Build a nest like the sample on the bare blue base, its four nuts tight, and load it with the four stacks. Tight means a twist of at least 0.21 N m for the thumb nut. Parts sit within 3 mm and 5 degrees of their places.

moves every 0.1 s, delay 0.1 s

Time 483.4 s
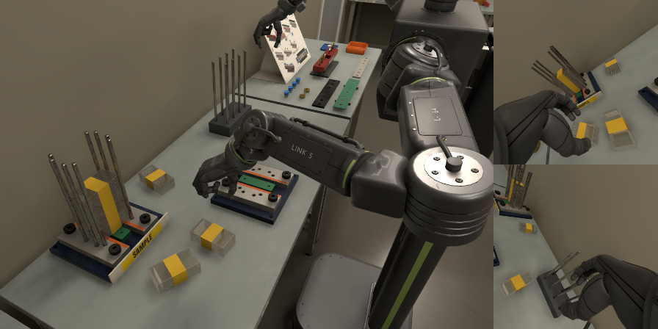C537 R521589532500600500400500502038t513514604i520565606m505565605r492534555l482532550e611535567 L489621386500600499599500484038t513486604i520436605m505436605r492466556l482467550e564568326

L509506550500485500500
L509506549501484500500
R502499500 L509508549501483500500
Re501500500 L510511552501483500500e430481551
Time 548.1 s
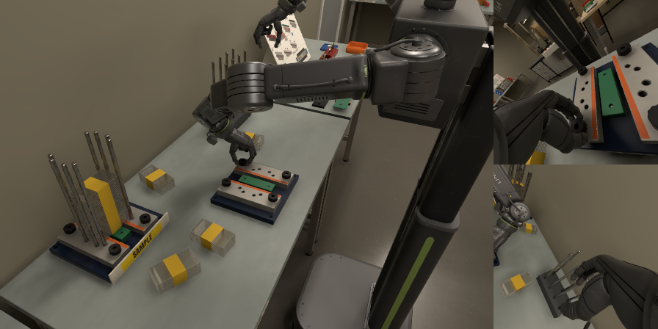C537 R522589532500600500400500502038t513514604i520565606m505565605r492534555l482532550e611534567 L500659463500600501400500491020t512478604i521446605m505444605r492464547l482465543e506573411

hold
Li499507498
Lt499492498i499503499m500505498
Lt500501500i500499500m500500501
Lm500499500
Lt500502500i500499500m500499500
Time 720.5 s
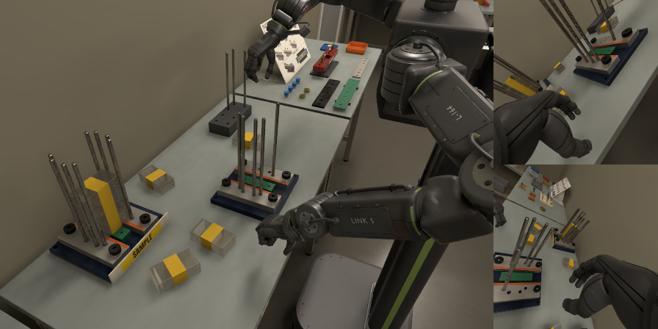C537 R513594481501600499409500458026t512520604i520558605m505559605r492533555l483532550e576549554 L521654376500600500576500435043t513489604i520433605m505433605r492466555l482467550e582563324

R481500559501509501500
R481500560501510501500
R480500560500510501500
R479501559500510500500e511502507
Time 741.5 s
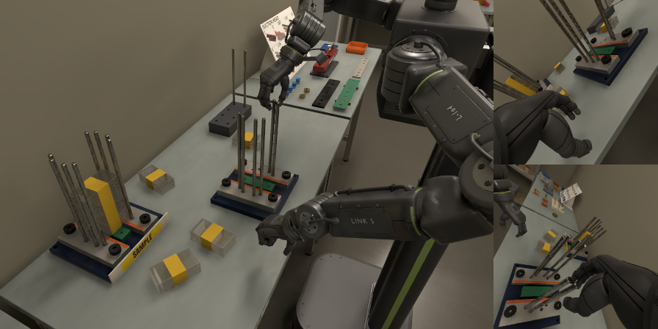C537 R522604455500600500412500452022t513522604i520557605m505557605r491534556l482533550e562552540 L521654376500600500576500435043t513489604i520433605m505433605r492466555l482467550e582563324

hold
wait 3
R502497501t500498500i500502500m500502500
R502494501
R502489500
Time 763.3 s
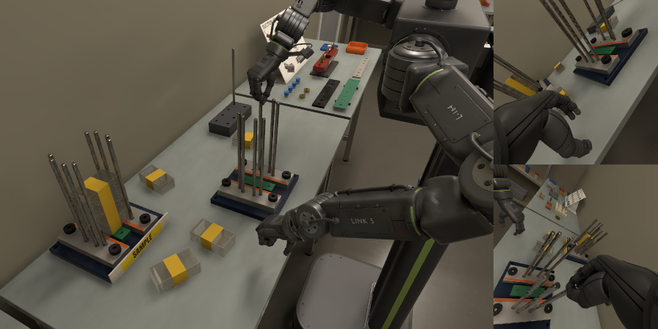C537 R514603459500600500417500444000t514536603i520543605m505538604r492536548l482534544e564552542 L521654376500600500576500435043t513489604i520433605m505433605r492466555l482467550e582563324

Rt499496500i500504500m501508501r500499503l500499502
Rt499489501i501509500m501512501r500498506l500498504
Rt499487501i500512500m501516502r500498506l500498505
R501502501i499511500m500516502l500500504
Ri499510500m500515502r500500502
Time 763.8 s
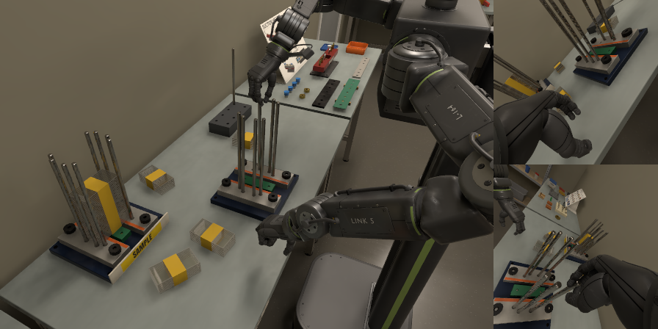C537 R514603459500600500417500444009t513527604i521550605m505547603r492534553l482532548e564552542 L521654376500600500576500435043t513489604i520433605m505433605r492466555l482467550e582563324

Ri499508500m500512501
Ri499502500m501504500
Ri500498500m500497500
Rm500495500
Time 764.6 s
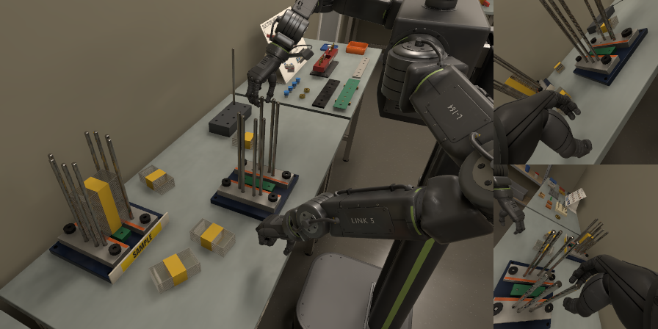C537 R514604459501600500417500444022t513522604i520557605m505557605r492534555l482533550e564552542 L521654376500600500576500435043t513489604i520433605m505433605r492466555l482467550e582563324

hold
R502497501t500498500i500502500m500502500
R502494501
R502489501
R501485501
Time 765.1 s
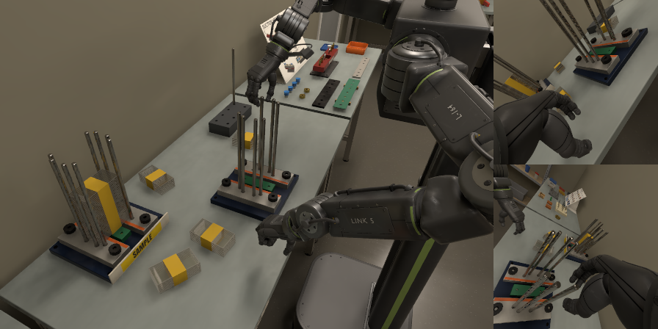C537 R514603459501600500417500444025t512520604i520559605m505558605r492534555l482533550e564552542 L521654376500600500576500435043t513489604i520433605m505433605r492466555l482467550e582563324

R500481505
R500480511500501500500
R498482522500503500500e512489512
R496487534500504500500e517492518
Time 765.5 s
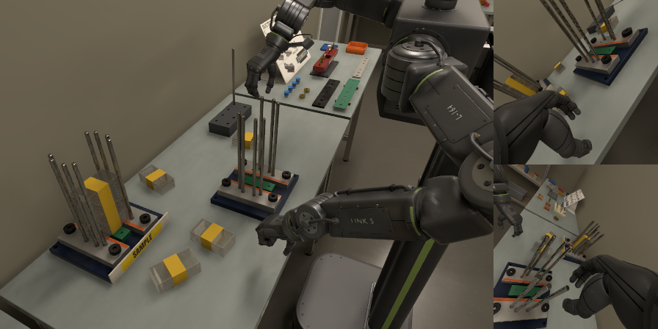C537 R514597461501600500417500445026t512520604i520559605m505559605r492534555l482533550e565549543 L521654376500600500576500435043t513489604i520433605m505433605r492466555l482467550e582563324

R492493546500506500500
R489497554500507500500
R488500559500508500500
R488501560500508500500
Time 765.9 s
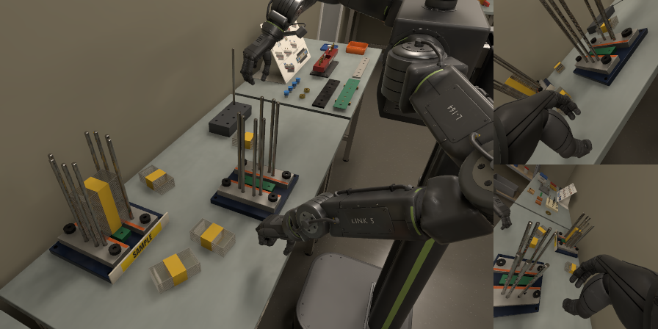C537 R510594477501600500413500451026t512520604i520559605m505559605r492534555l482533550e572548550 L521654376500600500576500435043t513489604i520433605m505433605r492466555l482467550e582563324

R488502561500508500500
R488501561501509500500e525504519
R488500561501509500500e523503516
R488499562501509501500e521502514
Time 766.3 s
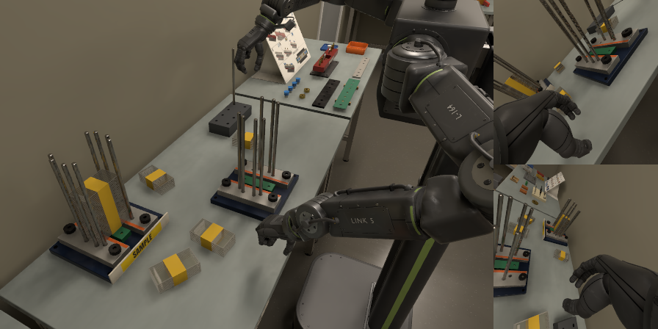C537 R505595498501600499409500460026t512520604i520559605m505559605r492534555l482533550e581550558 L521654376500600500576500435043t513489604i520433605m505433605r492466555l482467550e582563324

R488499562500508501500
R488500563500508500500
R488500562500508500500
R488499562501509500500
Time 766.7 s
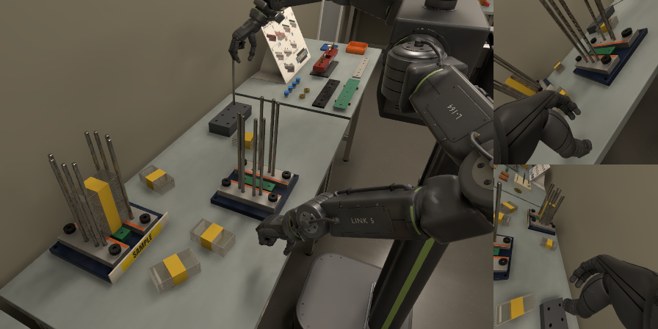C537 R501595519501600499405500469026t512520604i520559605m505559605r492534555l482533550e588552563 L521654376500600500576500435043t513489604i520433605m505433605r492466555l482467550e582562324

R488499562501509500500
R488499563501509500500
R488500561500508501500e500502500
R489501559501508501500
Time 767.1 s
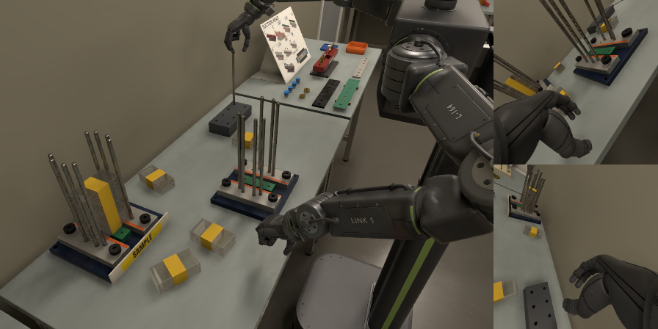C537 R496595541501600499402501479026t512520604i520559605m505559605r492534555l482533550e590554565 L521654376500600500576500435043t513489604i520433605m505433605r492466555l482467550e582562324

R490502554501507501500
R491503547501506500500
R494508537
R496510528
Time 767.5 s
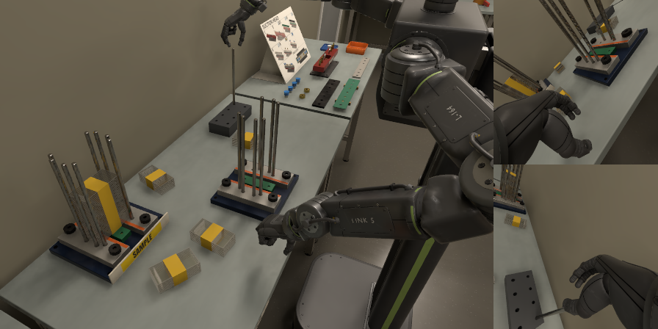C537 R492596559501600499401501486026t512520604i520559605m505559605r492534555l482533550e589555564 L521654376500600500576500435043t513489604i520433605m505433605r492466555l482467550e582563324

R499509518501501501500
R500506511
R501504506
hold
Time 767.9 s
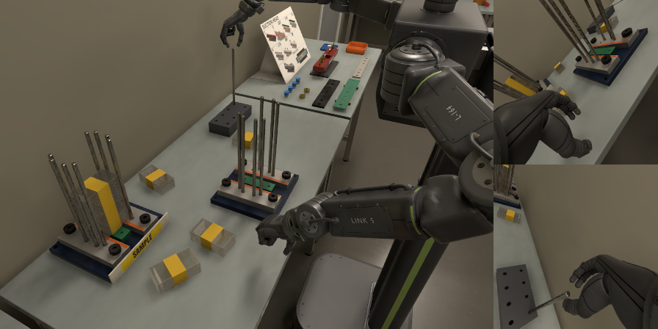C537 R491599565500600500401500488026t512520604i520559605m505559605r492534555l482533550e588557563 L521654376500600500576500435043t513489604i520433605m505433605r492466555l482467550e582563324

R501500500500500500500
hold
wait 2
R502501500
R501504500
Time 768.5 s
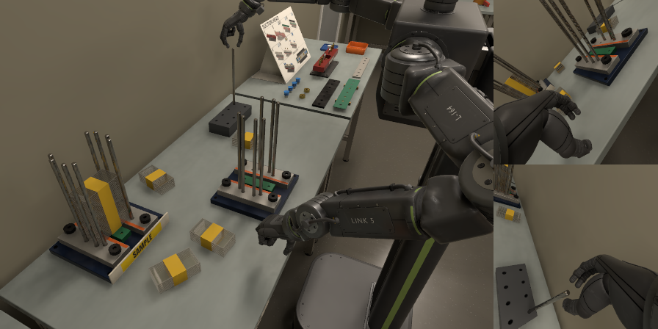C537 R491599566500600500401500488026t512520604i520559605m505559605r492534555l482533550e588558563 L521654376500600500576500435043t513489604i520433605m505433605r492466555l482467550e582563324

R501508500
R501511499
R501513499
R501514500
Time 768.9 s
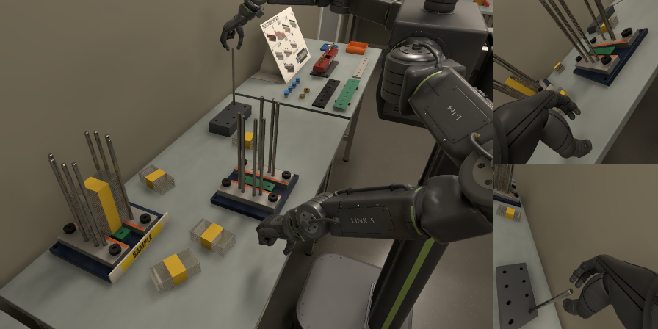C537 R491602565500600500401500488026t512520604i520559605m505559605r492534555l482533550e588559563 L521654376500600500576500435043t513489604i520433605m505433605r492466555l482467550e582563324

R501512500
R501508500
hold
R502501500
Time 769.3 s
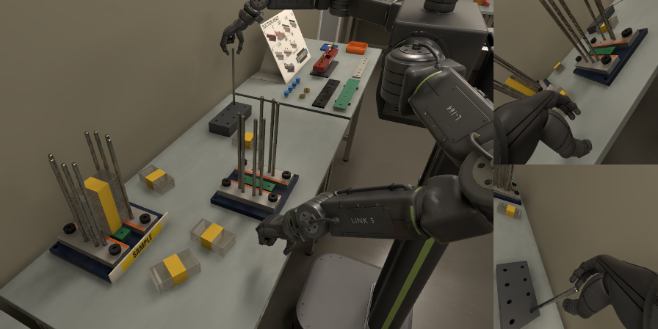C537 R491606565500600500401500488026t512520604i520559605m505559605r492534555l482533550e588561563 L521654376500600500576500435043t513489604i520433605m505433605r492466555l482467550e582563324

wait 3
Rt500502500i500498500m500498500
Rt500505500i500496500m500496500
Rm500496500
Rt500504500i500496500m500496500
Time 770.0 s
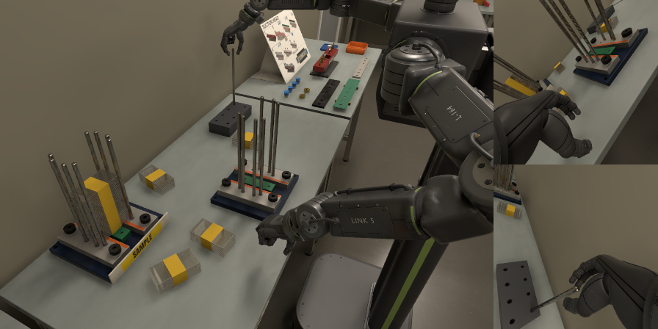C537 R491607565500600500401500488021t513523604i520556605m505556605r492534555l482533550e588561563 L521654376500600500576500435043t513489604i520433605m505433605r492466555l482467550e582563324

Rt500503500i500496500m500496500
Rt500503500i500496500m500496500
Rt500503500i500496500m500495500
Rt500504500i500496500m500495500
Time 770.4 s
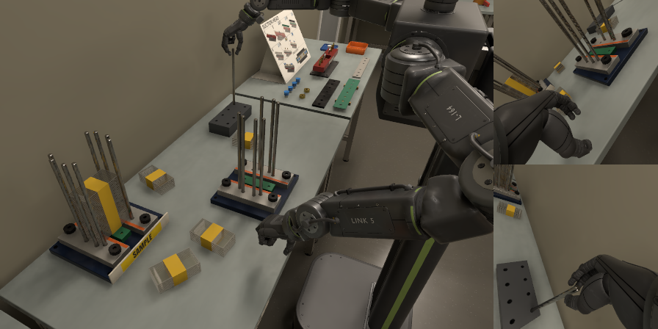C537 R491606565500600500401500488012t513527604i520552605m505551605r492534555l482533550e588561563 L521654376500600500576500435043t513489604i520433605m505433605r492466555l482467550e582563324

Rt500504500i500496500m500495500
Rt500504500i500496500m500495500
Rt500504500i500496500m500495500
Rt500499500i500495500m500499500
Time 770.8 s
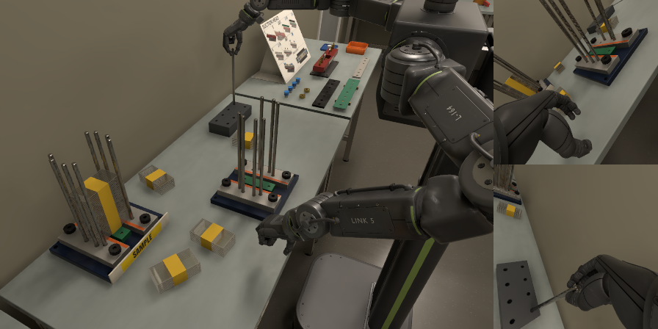C537 R491606565500600500401500488004t513530605i520547605m505546605r492534555l482533550e588561563 L521654376500600500576500435043t513489604i520433605m505433605r492466555l482467550e582563324

Rt500504499i499499500m500499499
Rt501509497i499498498m500498498r500500498l500500498
Rt501508498i499499499
Ri499497499m500497499r500500497
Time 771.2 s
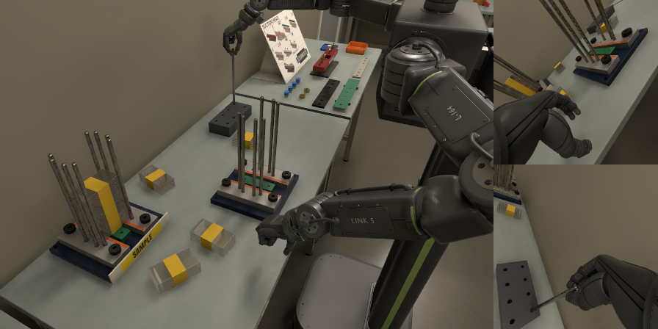C537 R491607565500600500401500488002t513531604i520547605m505545605r492534554l482533549e588561563 L521654376500600500576500435043t513489604i520433605m505433605r492466555l482467550e582563324

Rt500504499l500500498
Ri499495499r500500498
Ri499495498r500501498
hold
Rt500506498l500501499
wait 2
R501498500
R500496500t501506498m500499500r500500499
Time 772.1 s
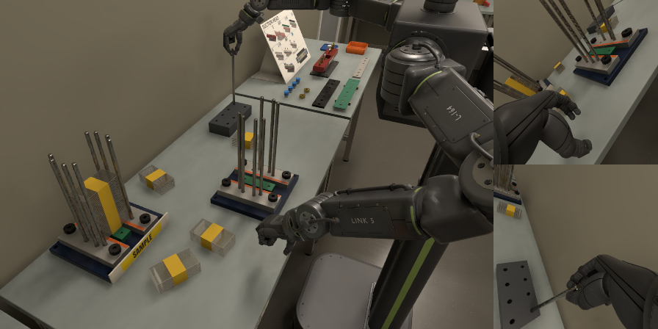C537 R491607565500600500401500488001t513532604i520547605m505544605r492535551l482534546e588561563 L521654376500600500576500435043t513489604i520433605m505433605r492466555l482467550e582563324

R499493500
R498490500l500500499
R498487499
R498485499e495491497
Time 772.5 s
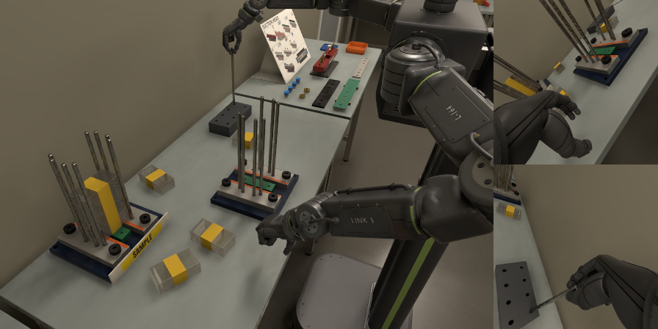C537 R490605565500600500401500488001t513532604i520547605m505544605r492535550l482534545e587560563 L521654376500600500576500435043t513489604i520433605m505433605r492466555l482467550e582563324

R498483499t501507498m500498499
R498482499i499495498r500501499
R499483499
R500482500l500501499
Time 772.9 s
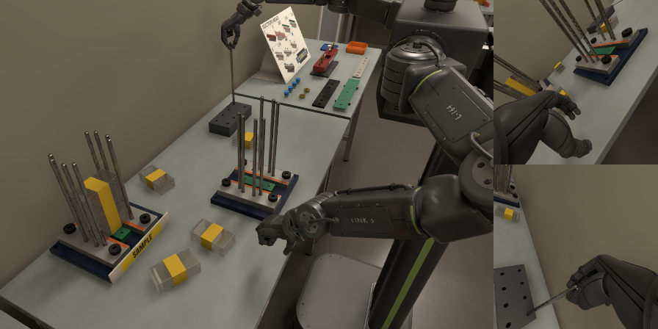C537 R489600565500600500401500488001t513532604i520547605m505544605r492535549l482534545e586558562 L521654376500600500576500435043t513489604i520433605m505433605r492466555l482467550e582563324

R501483500r500500499
R502484500
R503486498
R503488496500499500500
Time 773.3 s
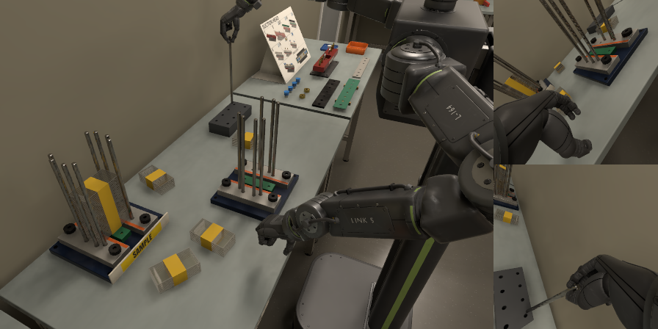C537 R488594565500600500401500488001t513532604i521547605m505544605r492535548l482535544e585556562 L521654376500600500576500435043t513489604i520433605m505433605r492466555l482467550e582563324

R503491492500497500500
R503494488500496500500
R504496484500494500500
R505497480500493500500
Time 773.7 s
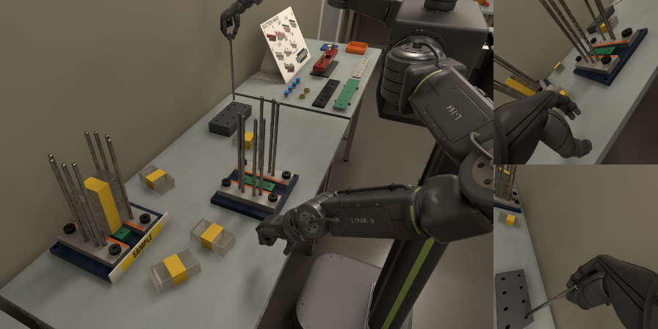C537 R489591563500600500401500485001t513532604i521547605m505544605r492535548l482535544e586554562 L521654376500600500576500435043t513489604i520433605m505433605r492466555l482467550e582563324

R506497476500491500500
R506498471499490500500
R506499465499488500500e500498500
R507499460499486500500
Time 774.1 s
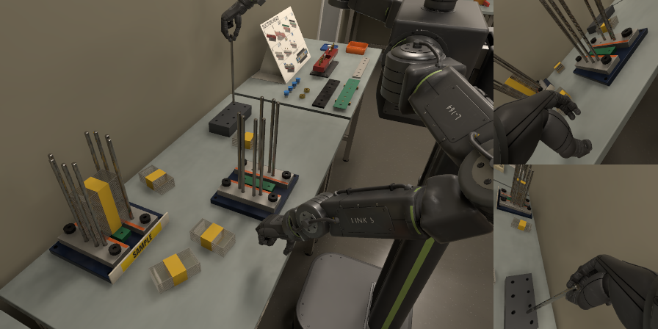C537 R490591555500600500403500476001t513532604i521547605m505544605r492535548l482535544e586554562 L521654376500600500576500435043t513489604i520433605m505433605r492466555l482467550e582563324

R508499455500484500500
R509500453500483500500
R509500451500483500500
R509499450499483500500
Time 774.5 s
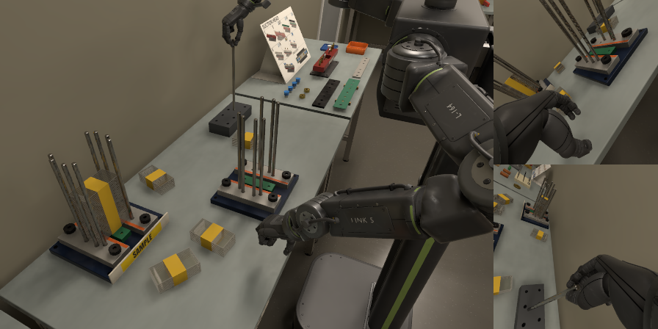C537 R492591540500600500409500459001t513532604i521547605m505544605r492535548l482535544e586554562 L521654376500600500576500435043t513489604i520433605m505433605r492466555l482467550e582562324

R508498449499482500500
R508498450499482500500e486499491
R508498451500482500500e486498490
R509498452500482500500e486498490
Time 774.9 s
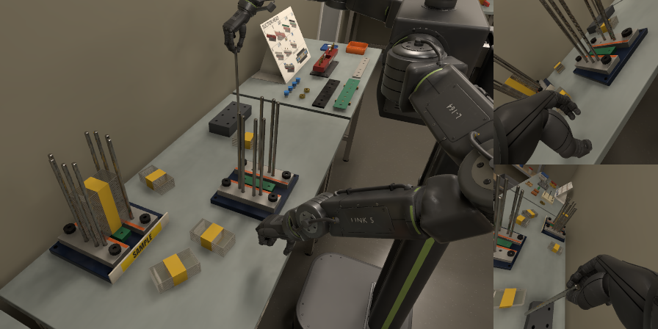C537 R495591523500600500420500441001t513532604i521547605m505544605r492535548l482535544e583555560 L521654376500600500576500435043t513489604i520433605m505433605r492466555l482467550e582562324

R509497451499482500500
R510497451499482500500
R510498451499482500500
R511498451500482500500
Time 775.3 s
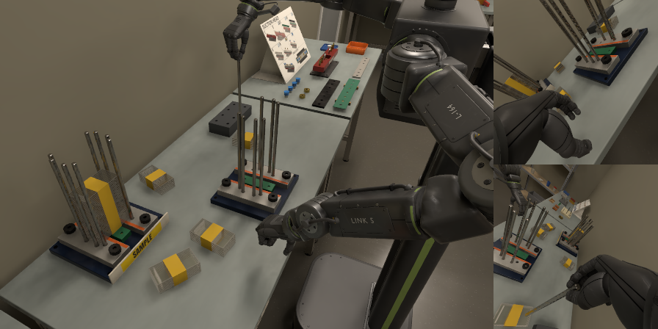C537 R497590506500600500434500425001t513532604i521547605m505544605r492535548l482535544e578555557 L521654376500600500576500435043t513489604i520433605m505433605r492466555l482467550e582562324

R511499451500482500500
R511499451500482500500e480501481
R512500451499483500500e480500480
R514500452499483500500e482500480
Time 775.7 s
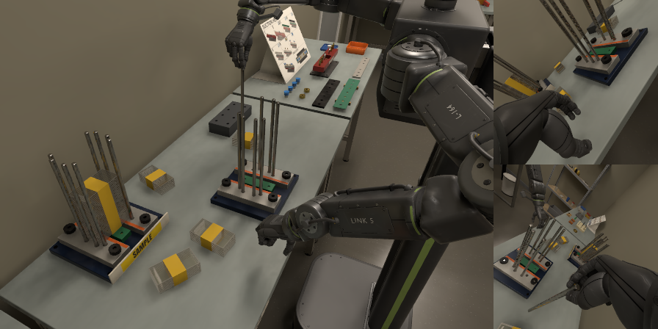C537 R501590489500600501452501412001t513532604i521547605m505544605r492535548l482535544e571555551 L521654376500600500576500435043t513489604i520433605m505433605r492466555l482467550e582562324

R514502455499484500500e481502479
R513503458500484500500e483503479
R511504462500486500500
R511506466500488500500
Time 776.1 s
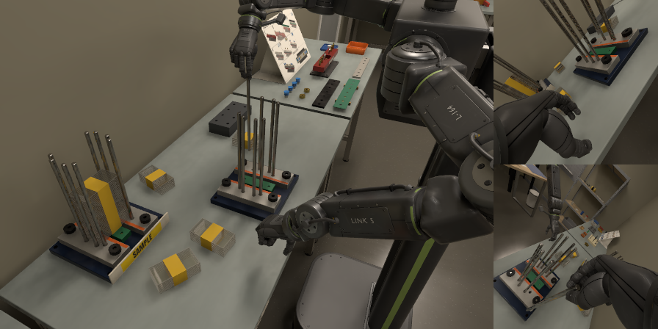C537 R505591472500600500470500405001t513532604i521547605m505544605r492535548l482535544e565555544 L521654376500600500576500435043t513489604i520433605m505433605r492466555l482467550e582562324

R510506471499490500500
R510507475499491500500
R508508480500492500500
R507507485500494500500
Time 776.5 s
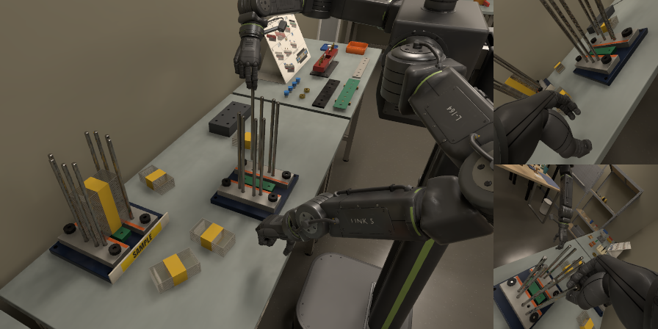C537 R508594461500600500483500401001t513532604i521547605m505544605r492535548l482535544e561557538 L521654376500600500576500435043t513489604i520433605m505433605r492466555l482467550e582563324

R505506489500496500500
R503504493
hold
hold
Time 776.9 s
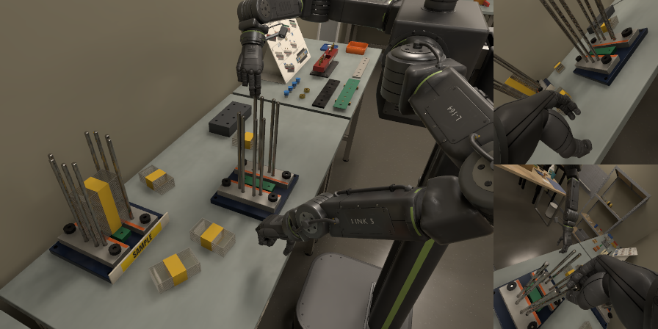C537 R509596457501600500489500401001t513532604i521547605m505544605r492535548l482535544e559559535 L521654376500600500576500435043t513489604i520433605m505433605r492466555l482467550e582563324

Rt502507498i498494498
hold
hold
hold
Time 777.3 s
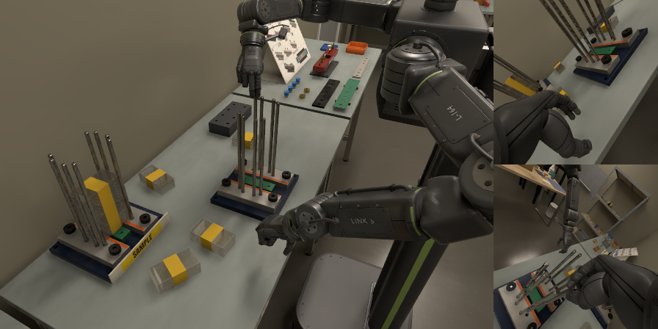C537 R509596456501600500489500401001t513532604i520547605m505544605r492535548l482535544e559559534 L521654376500600500576500435043t513489604i520433605m505433605r492466555l482467550e582563324

hold
hold
hold
hold
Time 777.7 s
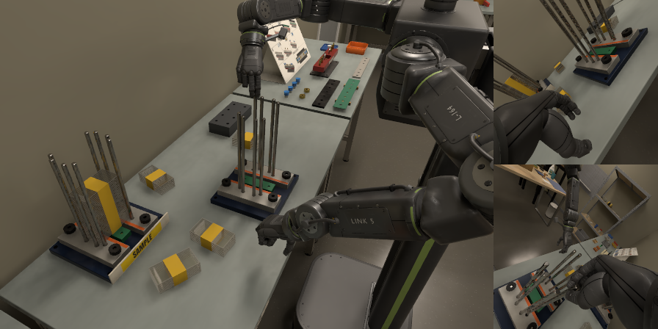C537 R509596456501600500489500401001t513532604i520547605m505544605r492535548l482535544e559559535 L521654376500600500576500435043t513489604i520433605m505433605r492466555l482467550e582563324

R502499501500499500500
hold
hold
hold
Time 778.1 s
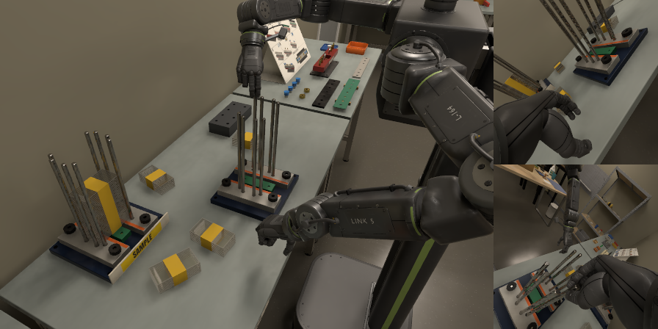C537 R509596456501600500490500401001t513532604i520547605m505543605r492535548l482535544e559559534 L521654376500600500576500435043t513489604i520433605m505433605r492466555l482467550e582563324

hold
hold
hold
hold
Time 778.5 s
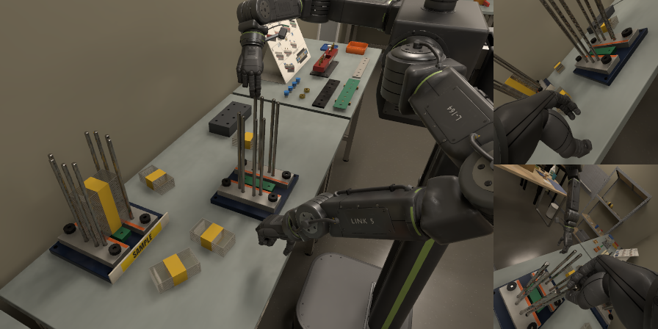C537 R509596456501600500490500400001t513532604i520547605m505543605r492535548l482535544e558559534 L521654376500600500576500435043t513489604i520433605m505433605r492466555l482467550e582563324

hold
hold
hold
Rt500507498m500499500
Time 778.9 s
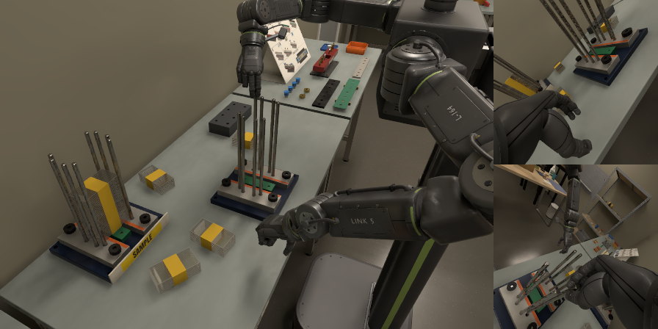C537 R509596456501600500490500400001t513532604i520547605m505543605r492535548l482535544e558559534 L521654376500600500576500435043t513489604i520433605m505433605r492466555l482467550e582563324

hold
hold
hold
hold
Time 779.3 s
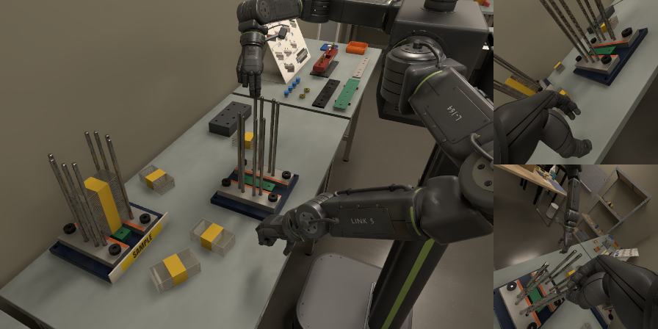C537 R509596456501600500490500400001t513532604i520547605m505544606r492535548l482535544e558559534 L521654376500600500576500435043t513489604i520433605m505433605r492466555l482467550e582563324

hold
hold
R501499500
R501500500
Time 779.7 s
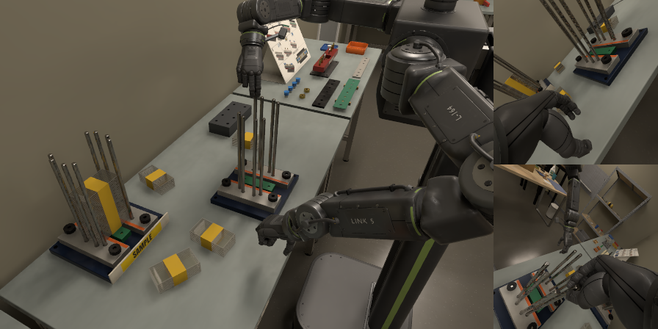C537 R509596456501600500490500400001t513532604i520547605m505544606r492535548l482535544e559559534 L521654376500600500576500435043t513489604i520433605m505433605r492466555l482467550e582563324

hold
R501500501
R501500501
R501501501
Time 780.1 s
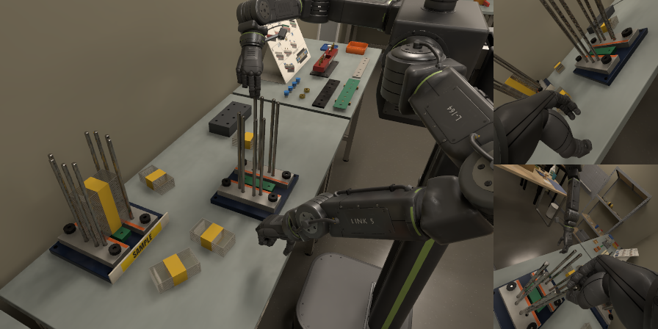C537 R509597456501600500490500400001t513532604i520547605m505544606r492535548l482535544e558560534 L521654376500600500576500435043t513489604i520433605m505433605r492466555l482467550e582563324

hold
R501500501
R501500501
hold
